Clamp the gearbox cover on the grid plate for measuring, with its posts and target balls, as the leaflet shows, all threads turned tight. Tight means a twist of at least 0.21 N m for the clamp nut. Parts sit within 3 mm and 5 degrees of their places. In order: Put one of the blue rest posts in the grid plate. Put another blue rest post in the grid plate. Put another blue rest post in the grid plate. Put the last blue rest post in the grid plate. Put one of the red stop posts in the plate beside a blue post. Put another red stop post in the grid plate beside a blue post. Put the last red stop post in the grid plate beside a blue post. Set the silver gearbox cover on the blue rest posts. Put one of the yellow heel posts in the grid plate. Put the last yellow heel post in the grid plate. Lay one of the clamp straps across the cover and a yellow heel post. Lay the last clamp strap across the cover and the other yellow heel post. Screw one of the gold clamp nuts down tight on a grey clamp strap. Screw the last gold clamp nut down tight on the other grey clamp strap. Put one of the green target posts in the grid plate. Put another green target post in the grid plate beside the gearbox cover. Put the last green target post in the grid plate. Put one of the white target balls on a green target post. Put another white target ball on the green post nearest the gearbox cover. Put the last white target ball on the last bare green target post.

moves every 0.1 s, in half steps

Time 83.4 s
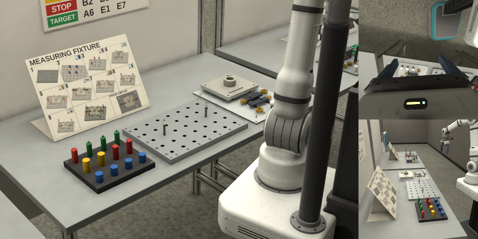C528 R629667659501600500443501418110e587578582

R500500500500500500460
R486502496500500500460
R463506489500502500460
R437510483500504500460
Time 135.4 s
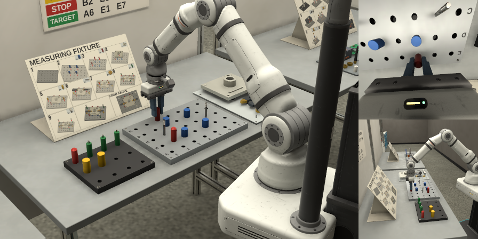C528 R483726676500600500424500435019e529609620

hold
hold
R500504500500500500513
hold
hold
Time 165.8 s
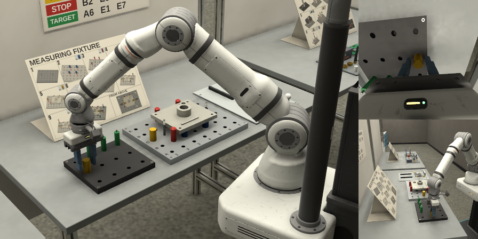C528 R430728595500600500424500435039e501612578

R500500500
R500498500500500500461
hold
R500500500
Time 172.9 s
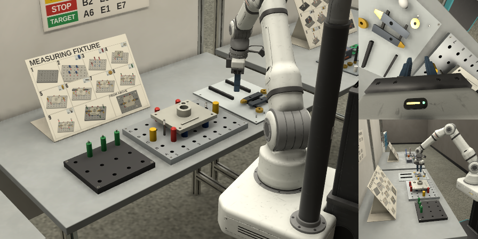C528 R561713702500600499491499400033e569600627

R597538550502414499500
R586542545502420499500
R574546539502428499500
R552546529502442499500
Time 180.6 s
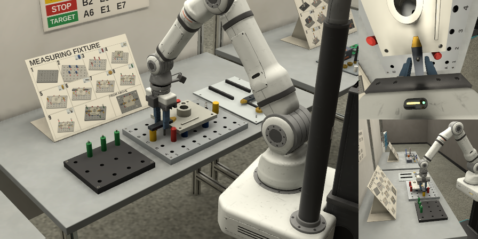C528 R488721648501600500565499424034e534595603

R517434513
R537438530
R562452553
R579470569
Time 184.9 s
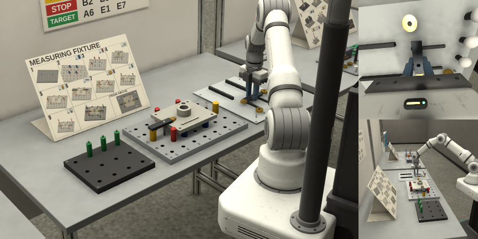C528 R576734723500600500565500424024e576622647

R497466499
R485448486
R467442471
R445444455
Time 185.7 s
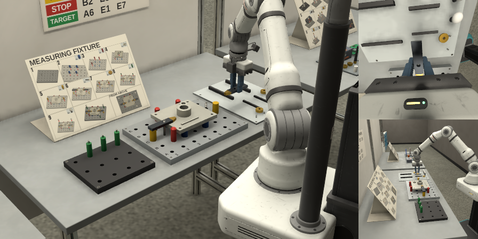C528 R556717706500600500565500424024e567605632

R421478433
R421482431
R421486431
R424490436
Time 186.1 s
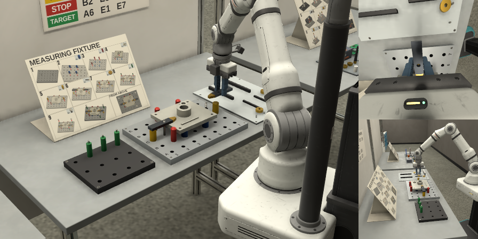C528 R540714692500600500565500424024e560598623

R433494444
R448502456
R464508468
R480508483
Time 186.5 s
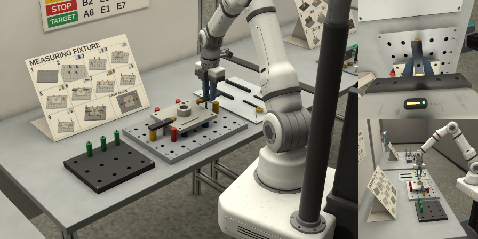C528 R530714684500600500565500424024e555595618

R494502494
hold
hold
R500504500
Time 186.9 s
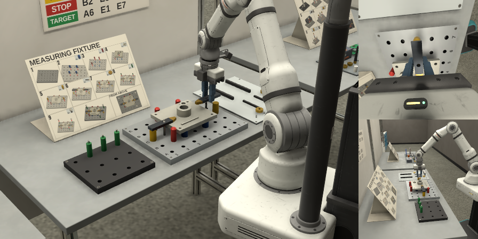C528 R530715683500600500565500424024e555595617

R500510500
R499514498
R499514498
hold
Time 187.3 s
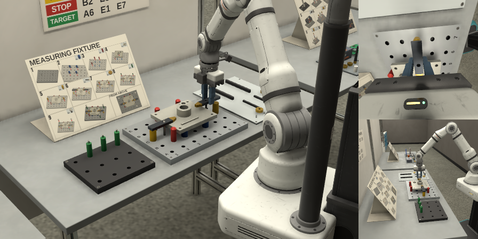C528 R530718683500600500565500424024e554596619

R500502500
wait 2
R500506500
R502514499
R502520499
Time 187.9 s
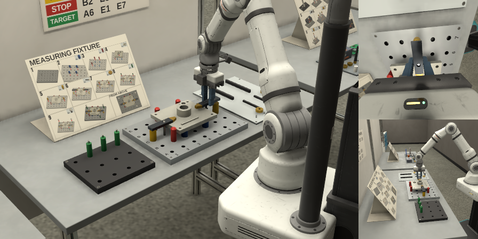C528 R530719683500600500565500424024e554597620

R500516500
R500510500
hold
hold
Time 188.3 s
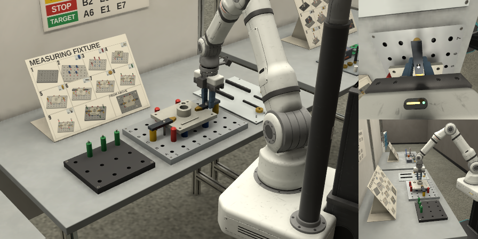C528 R530721683500600500565500424024e554598621

R500502500500500500510
hold
hold
hold
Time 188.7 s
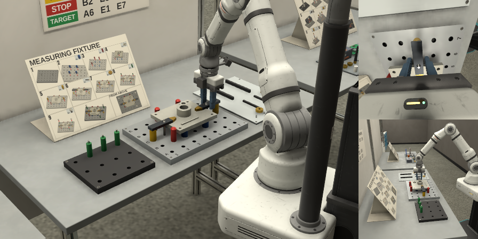C528 R530722683500600500565500424034e554598621

hold
hold
R500476500
R503452501500500500510
R517436513500494500500
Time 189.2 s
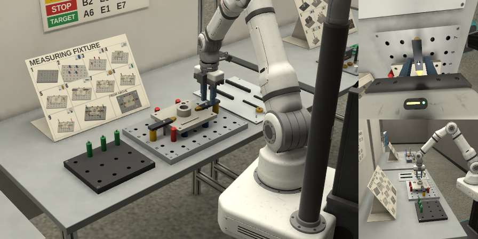C528 R530716683500600500566500425039e554596619

R536438532500488500500
R558450555500484500500
R575464568500484500500
R583480574500482500500
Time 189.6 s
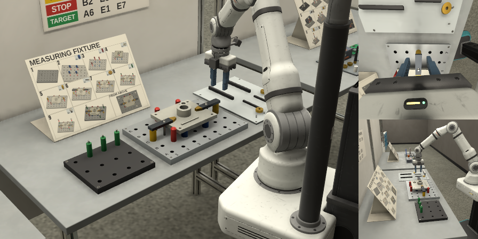C528 R543706695500600500573500432044e561595619

R586490577500482500500
R586498577500482500500
R587504579502482499500
R586512577502482499500
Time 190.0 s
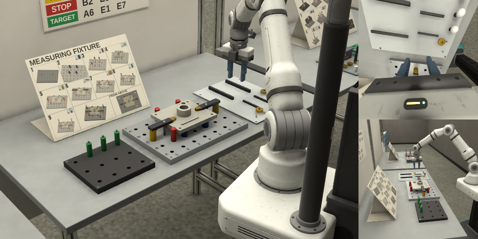C528 R560706711500600500582500442044e568601628

R584518578502482499500
R584524576500482500500
R583528574500482500500
R581538573502482499500
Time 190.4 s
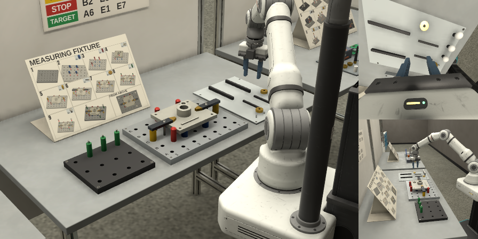C528 R577711726500600499588500453044e576613640

R576548570502482499500
R564558559502484499500
R551564546502486499500
R532560527502488499500
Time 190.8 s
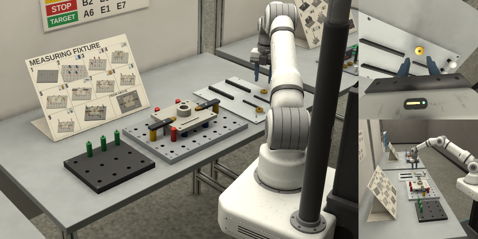C528 R590723737500600500593500464044e582629650

R517550513502490499500
R506530506
hold
R500500500500500500500
hold
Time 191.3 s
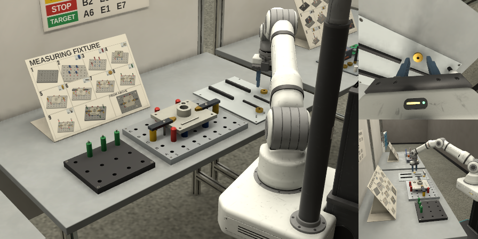C528 R591728738500600500594500467044e584634653

R498498501
hold
R500500500
R500512500
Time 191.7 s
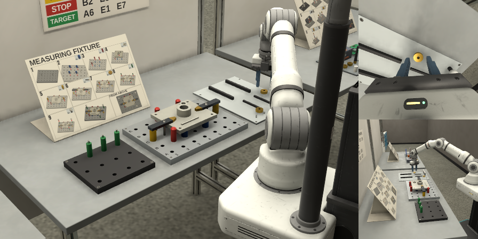C528 R591728738500600500594500467044e584634653

R500524500
R498530501
R499528498
R499516498
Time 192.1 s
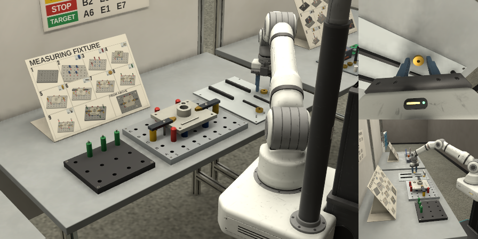C528 R591734738500600500594500467044e584637654

hold
R500500500
R500500500500500500460
R500500500500500500460
R500500500500500500460
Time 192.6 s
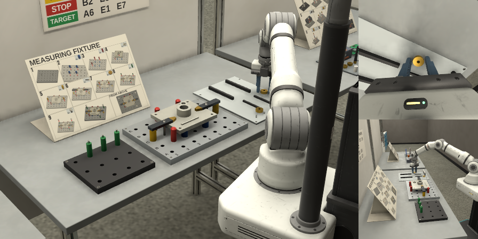C528 R591734738500600500594500467033e584637654

R500500500500500500463
hold
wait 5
R500484500
R497466499
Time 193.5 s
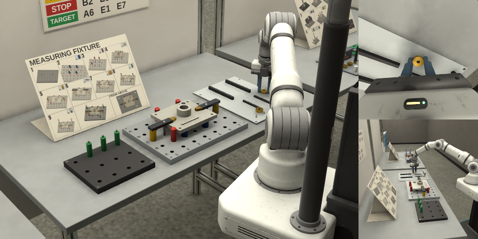C528 R591734738500600500594500467028e584637654

R486446488500494500500
R469438470500488500500
R448440452500484500500
R434448440500484500500
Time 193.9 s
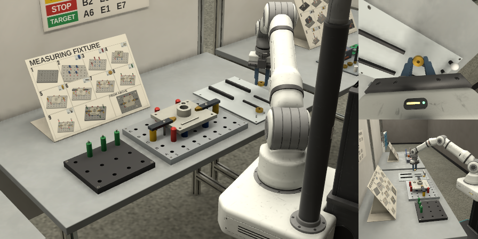C528 R585722733500600500596500473028e580625648

R425460432500484500500
R422468429498482501500
R419474427498482501500
R419478427498482501500
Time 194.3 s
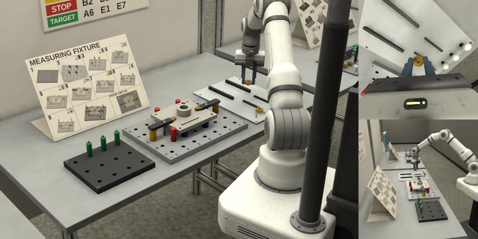C528 R569716719500600500599500485028e573611638

R419482427500484500500
R419484427500484500500
R419488426500482500500
R419490426498482501500
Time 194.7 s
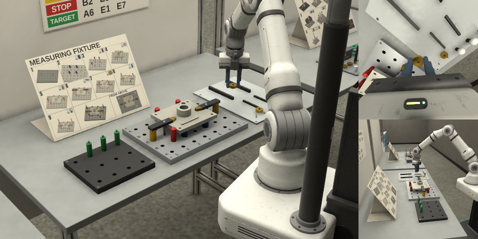C528 R553712704500600501600500498028e565601628

R419492426498482501500
R422494429498484501500
R425498432500484500500
R434502440501486502500
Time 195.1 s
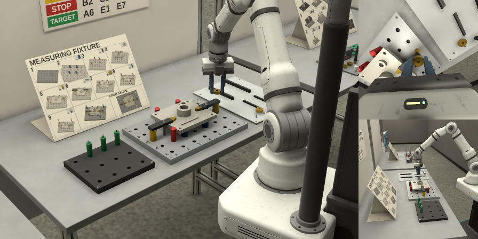C528 R536711689501600500600499510028e558596619

R446506452499488503500
R462510466498492501500
R479508482
R494504494500498500500
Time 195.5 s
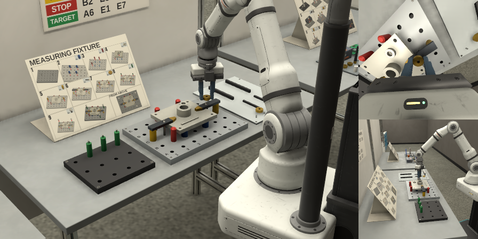C528 R528713682500600500599500516028e554594616

hold
hold
R500504500
R501510502
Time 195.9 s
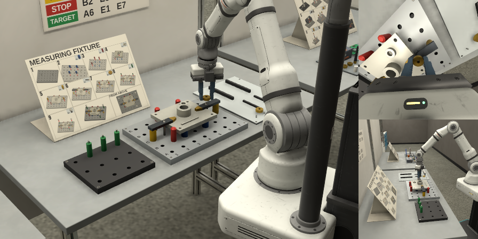C528 R528714682500600500599500516028e554594616

R503516501
R503516501
R500510500
R500508500
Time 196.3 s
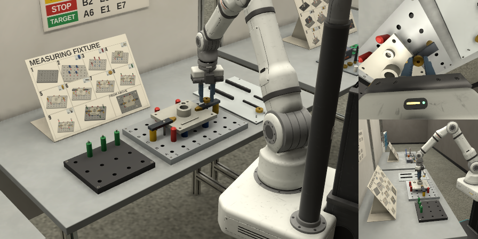C528 R528716682500600500599500516028e554595617

hold
hold
R500498500
R500488500
R499486498
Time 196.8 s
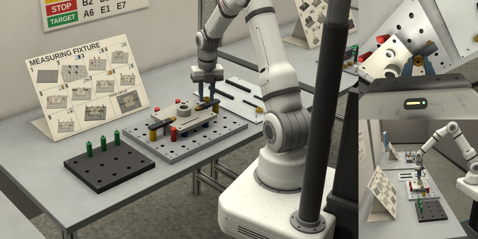C528 R528714682500600500599500516028e554595617

hold
hold
R501500502
hold
hold
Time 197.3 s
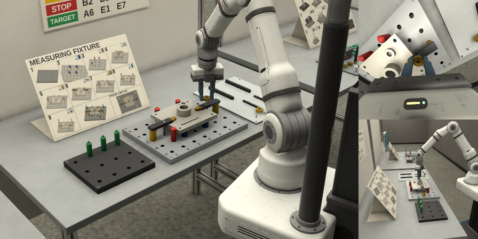C528 R528714682500600500599500516028e554595616

R500502500
R498506501
R498512501
R498514501
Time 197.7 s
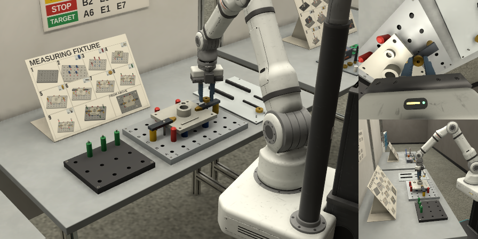C528 R528715682500600500599500516028e554595617

R499510498
hold
hold
R499496498
R499488498
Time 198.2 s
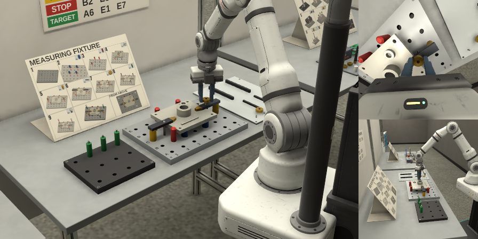C528 R528716682500600500599500516028e554595617

R500486500
hold
hold
hold
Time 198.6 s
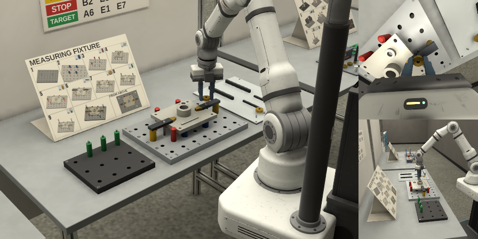C528 R528714682500600500599500516028e554595616

R502500499
R503504501
R503510501
R500514500
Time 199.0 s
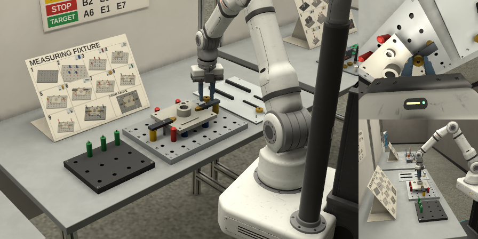C528 R528715682500600500599500516028e554595617

R499510498
hold
hold
R499506498500546500500
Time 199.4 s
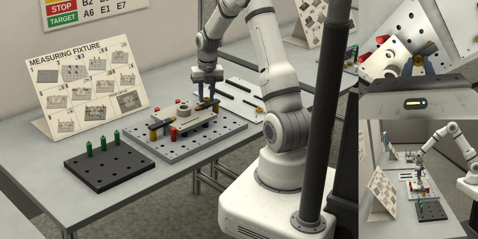C528 R528716682500600500599500516028e554595617

R499506498500592500500
R502506499500618500500
R500506500497620499500
R501504502499620498500
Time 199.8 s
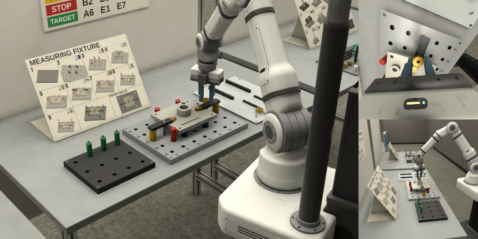C528 R528716682500600500585500447028e554596617

R501500502499618498500
R501500502499620498500
R501500502499620498500
R501500504499620498500
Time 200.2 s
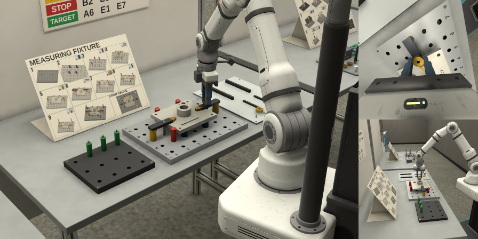C528 R528716682500600500517500402028e554596617

R501498504499618498500
R501498504499620498500
R501498504499620498500
R501498504500620500500
